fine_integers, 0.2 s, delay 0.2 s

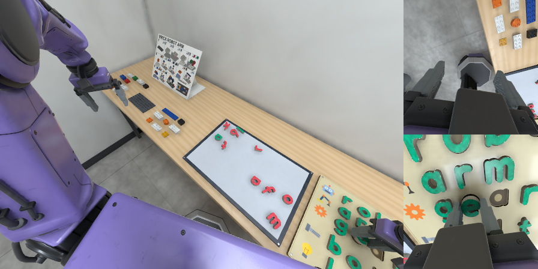R 274 -507 28, 0 0 -100, -42 -91 0, 35. L 380 460 268, 0 0 -100, 57 -82 0, 94. Base. Camera 120 22 604, 56 18 -81, 31 -95 0
27391,-50672,2841,30649,-6813,11,3481,37971,45994,26849,-29997,-9325,-29,9400,0,0,0

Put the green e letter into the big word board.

27408,-50687,1790,30645,-6824,16,2823,37978,46000,26850,-29997,-9326,-29,9400,3,10,3
